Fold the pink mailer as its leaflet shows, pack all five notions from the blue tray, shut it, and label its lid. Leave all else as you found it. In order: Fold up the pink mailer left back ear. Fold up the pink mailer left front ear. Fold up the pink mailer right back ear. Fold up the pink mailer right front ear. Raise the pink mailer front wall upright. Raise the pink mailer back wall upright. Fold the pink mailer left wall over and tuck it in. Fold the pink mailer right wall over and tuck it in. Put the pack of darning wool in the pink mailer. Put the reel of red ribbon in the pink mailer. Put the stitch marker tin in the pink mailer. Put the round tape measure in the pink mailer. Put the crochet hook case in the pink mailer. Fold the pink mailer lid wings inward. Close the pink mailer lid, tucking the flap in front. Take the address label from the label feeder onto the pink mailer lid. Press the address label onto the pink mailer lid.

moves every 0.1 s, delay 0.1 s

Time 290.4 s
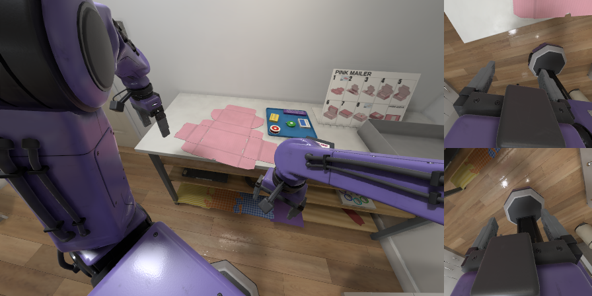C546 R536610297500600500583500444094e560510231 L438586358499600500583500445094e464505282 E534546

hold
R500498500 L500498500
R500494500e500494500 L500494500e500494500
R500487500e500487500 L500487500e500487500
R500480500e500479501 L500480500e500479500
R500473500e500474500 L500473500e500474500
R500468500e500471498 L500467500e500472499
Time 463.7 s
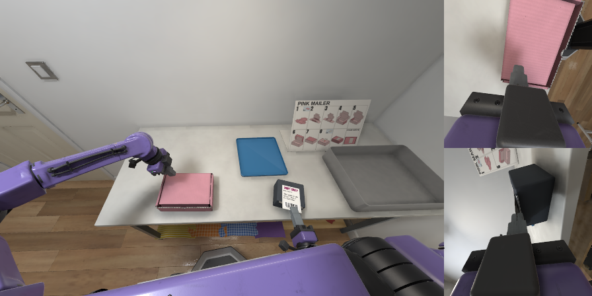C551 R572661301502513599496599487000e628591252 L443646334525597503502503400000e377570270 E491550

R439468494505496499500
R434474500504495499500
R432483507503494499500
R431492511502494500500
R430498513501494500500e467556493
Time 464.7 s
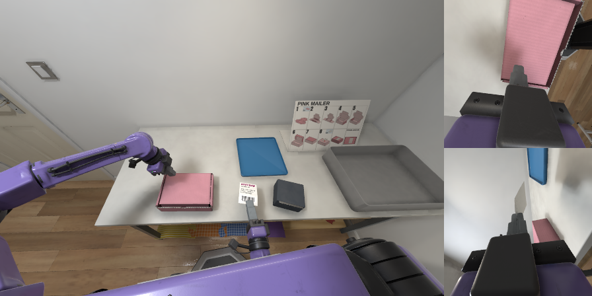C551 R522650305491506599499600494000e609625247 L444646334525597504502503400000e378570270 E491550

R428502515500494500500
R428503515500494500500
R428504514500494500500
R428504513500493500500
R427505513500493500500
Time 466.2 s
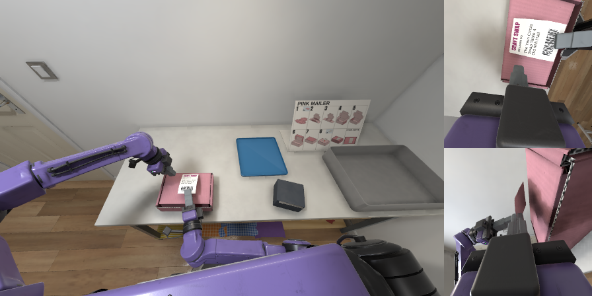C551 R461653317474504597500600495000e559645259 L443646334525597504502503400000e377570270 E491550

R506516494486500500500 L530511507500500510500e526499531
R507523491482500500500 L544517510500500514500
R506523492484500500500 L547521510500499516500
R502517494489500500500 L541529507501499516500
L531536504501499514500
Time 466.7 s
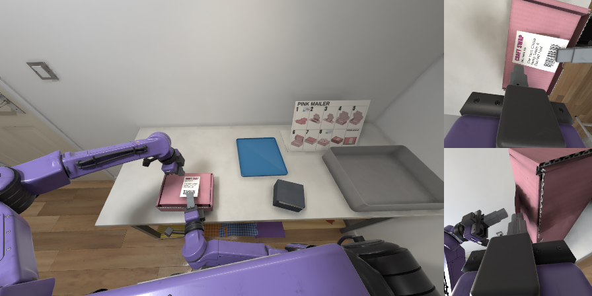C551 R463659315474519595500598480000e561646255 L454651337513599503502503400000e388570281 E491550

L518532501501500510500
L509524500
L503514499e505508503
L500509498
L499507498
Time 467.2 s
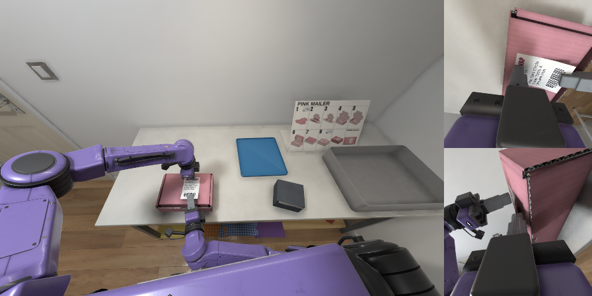C551 R462661314474524594500597475000e560646254 L462662338499600504502504400000e401572290 E491550

R500499500 L499506499
L500506499
R500500500500500500514
R500499500500500500509
R500497500
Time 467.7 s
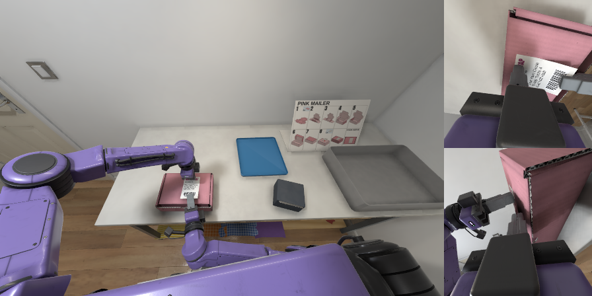C551 R463660314474524594500597475004e560646255 L463662338499600505502505400000e401572291 E491550

hold
R501498499
R502497488499499501500
R503495476499496501500
R504496464498490503500
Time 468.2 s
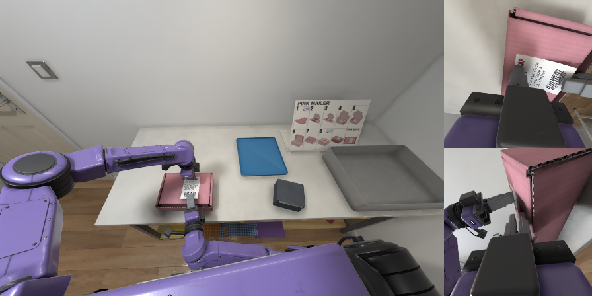C551 R463660313474524594500597475008e561646254 L463662338499600505502505400000e401572291 E491550

R506500460497484504500
R506510464497481506500
R506519472497482505500
R504525490498487504500
R502525506 L500506498
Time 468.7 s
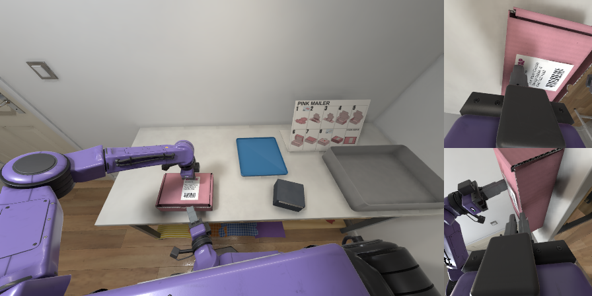C551 R465661299456525586500596472008e573644255 L462662338499600505502505400000e400572291 E491550

R500518513 L500506490
R500510511 L500506480
L501506470
R500503504 L501507466e490501494
R500503504 L500508465
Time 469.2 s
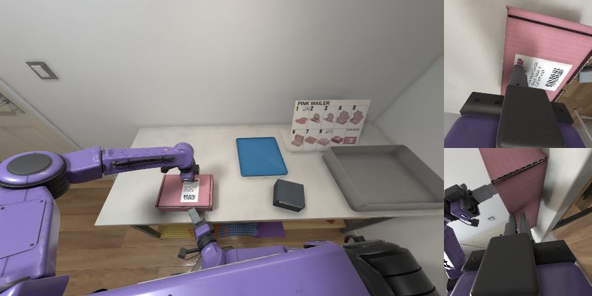C551 R465667300450524583499596471010e576643258 L462662334499600505502505400000e399571290 E491550

L499508465
L499508464
L499509461
R499501504 L499509461
L499508463e492503494
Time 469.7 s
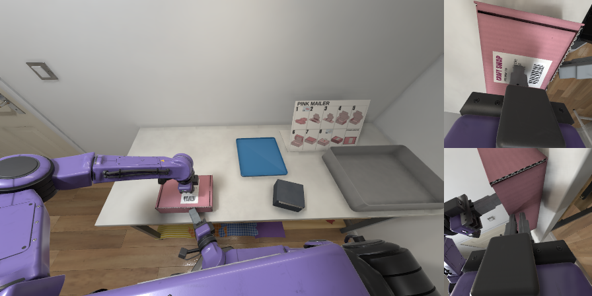C551 R465668300450525583499596471009e576643258 L462663322499600506502506400000e395570287 E491550

L499508471
R501499503 L499504481
R515493493 L496488490
R532484484500500499532 L490469496497500498500
R551477481 L476457506499500495500e470481471
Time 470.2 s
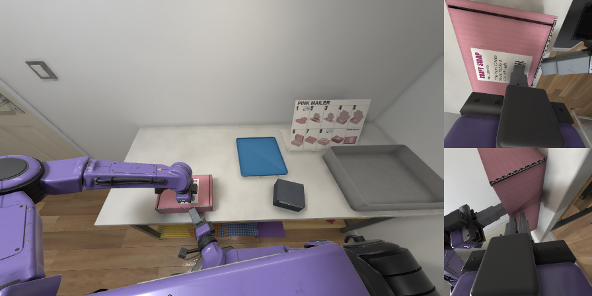C551 R466666300450525583500596471008e577643258 L462662313499600505501505400000e392568285 E491550

R562473486500500500500 L463456511499500492540e459486458
R566472494 L451463513499500490500e454497449
R562474498 L444468515499500489500e457501445
R544481500 L441471516500500489500e462505444
R525489500 L440473516500500489500e469506447
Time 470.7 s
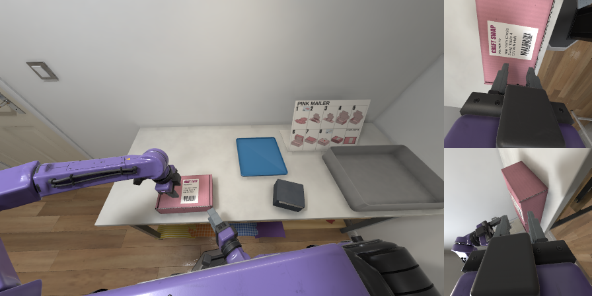C551 R489657295449526582500595470040e600632257 L448647317509600504502504400040e378564270 E491550

L441473516500500489500e476507453
R503499500 L444475516500500489500e482508461
L460483511e489505474
L478491506
hold
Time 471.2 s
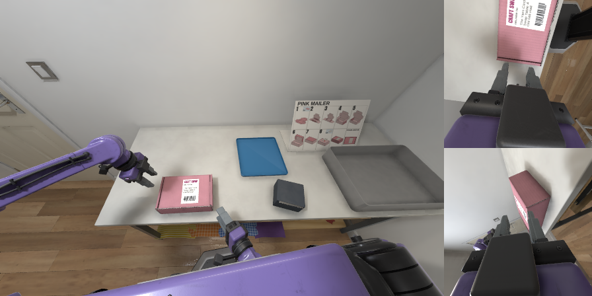C551 R495655295450525583500596471040e606627257 L426637323524597504502504400040e368567251 E491550

hold
L501500500500500500500
hold
hold
hold
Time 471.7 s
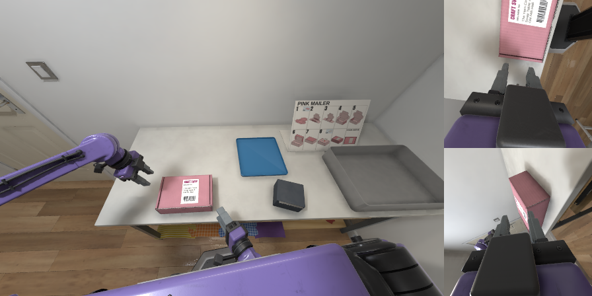C551 R495655295450525583500596471040e606627257 L424636324525597504502504400040e367567250 E491550

L500500500
hold
hold
hold
hold
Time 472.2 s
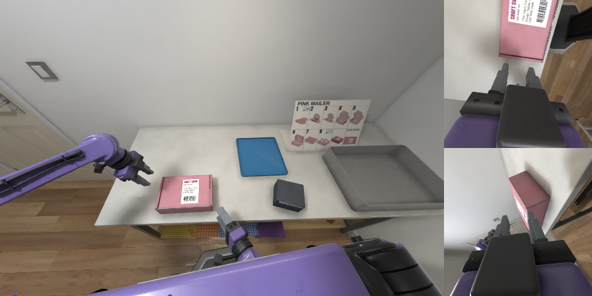C551 R495655295450525583500596471040e606627257 L424636324525597504502504400040e367567250 E491550

hold
hold
hold
hold
hold
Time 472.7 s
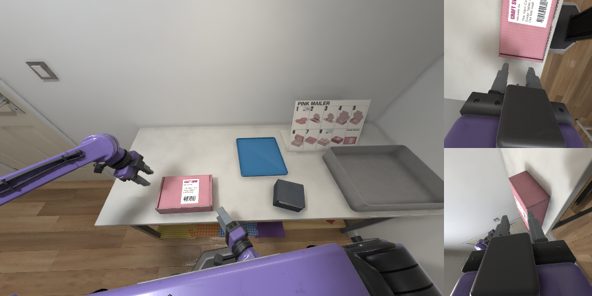C551 R495655295450525583500596471040e606627257 L424636324525597504502504400040e367567250 E491550

done
